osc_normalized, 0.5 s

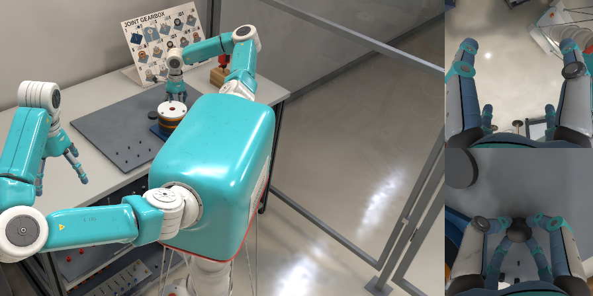R 363 -519 894, 0 0 -100, -60 -80 0, 31, tips 0 -22 123, 22 0 123, 0 22 123, -22 0 123. L 322 270 1201, 0 0 -100, 0 -100 0, 126, tips 0 73 123, 73 0 123, 0 -73 123, -73 0 123. Base. Camera -266 888 1947, 21 -74 -64, -94 -33 6

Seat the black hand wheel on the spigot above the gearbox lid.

[-0.001, -0.012, 0.313, 0.000, 0.000, 0.000, 0.76, 0.000, 0.000, 0.000, 0.000, 0.000, 0.000, 0.000, 0.000, 0.000, -0.005, 0.000, 0.006, 0.000, 0.000, 0.000, 0.000, 0.000, 0.000, -1.00, 0.000, 0.000, 0.000, 0.000, 0.000, 0.000, 0.000, 0.000, 0.000, 0.000, 0.000, 0.000, 0.000, 0.000, 0.000]
